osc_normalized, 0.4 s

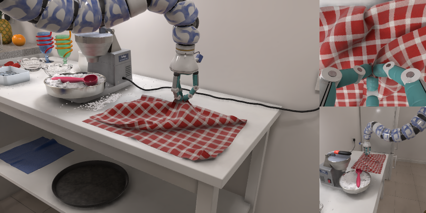R 681 -446 81, 5 3 -100, -56 -82 -5, 2, tips 0 -10 144, 8 4 143, -7 4 143. Camera -137 -893 406, 78 51 -36, 56 -83 3

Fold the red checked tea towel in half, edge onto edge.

[-0.002, -0.003, 0.000, 0.000, 0.000, 0.000, 0.58, 0.000, 0.000, 0.000, 0.000, 0.000, 0.000, 0.000, 0.000, 0.000]
